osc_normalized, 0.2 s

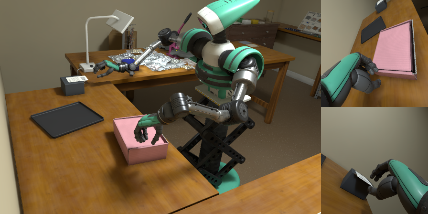R 586 -440 915, 84 -5 -53, 54 3 84, 20, tips 15 29 125, 24 64 125, 6 65 125, -10 40 66, -21 39 60. L 611 354 948, 3 -5 -100, -49 87 -6, 20, tips 15 -29 124, 21 -64 126, 4 -64 126, -12 -65 122, -27 -67 109. Base. Camera 1005 1116 1525, -44 -78 -46, -89 45 8

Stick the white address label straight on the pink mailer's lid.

[0.071, -0.017, -0.078, 0.003, -0.084, -0.009, 0.57, 0.000, 0.000, 0.000, 0.000, 0.000, 0.000, 0.000, 0.000, 0.000, 0.000, 0.000, 0.000, 0.000, 0.000, 0.000, 0.000, 0.000, 0.000, 0.000, 0.000, 0.000, 0.57, 0.000, 0.000, 0.000, 0.000, 0.000, 0.000, 0.000, 0.000, 0.000, 0.000, 0.000, 0.000, 0.000, 0.000, 0.000, 0.000, 0.000, 0.000]
